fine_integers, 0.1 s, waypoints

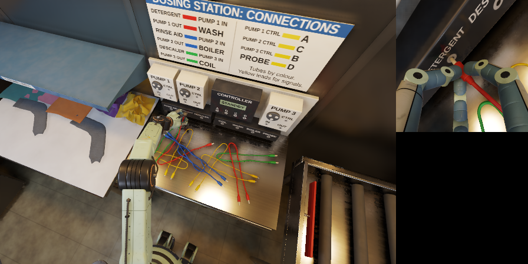R 729 193 974, 74 -16 -66, -68 -22 -70, 7, tips 0 -9 143, 12 4 145, -13 4 145. Base. Camera 199 -141 1909, 44 20 -88, 38 -93 -2
72855,19330,97417,-19383,16579,-10178,746,0,-874,14291,1228,419,14486,-1286,406,14475,0,0,0

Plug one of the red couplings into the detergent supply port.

73441,19417,97343,-19315,16499,-10215,0,0,-602,14166,-128,68,13827,76,44,13819,8,-15,0
